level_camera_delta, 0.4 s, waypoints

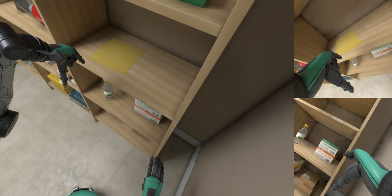R 73 741 97, 9 70 71, 25 -70 67, 96, tips 15 -12 123, 21 106 124, 4 106 125, -13 107 122, -28 104 102. L -243 399 383, 1 100 5, -31 5 -95, 71, tips 15 12 123, 15 -105 124, 6 -43 78, -11 -39 69, -21 -39 63. Camera 1385, 7 82 57, 100 -8 0

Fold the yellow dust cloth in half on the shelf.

R498514500t500500500i500500500m500500500r500500500l500500500 L500515502499500500501t500500500i500499500m500500497r501500498l500500497
